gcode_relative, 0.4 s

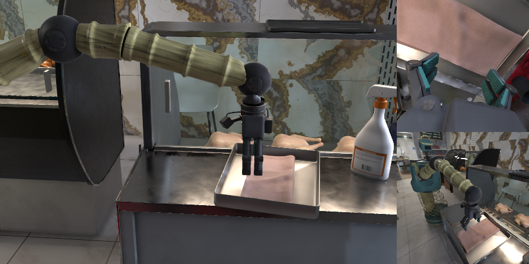R 787 -861 957, 2 -2 -100, -71 -70 0, 103. Camera -3 -1589 1493, 59 71 -39, 77 -64 0

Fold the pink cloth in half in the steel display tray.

G91 G1 X-69.2 Y14.2 Z57.8 A-4.7 B-2.5 C6.6 S97.6
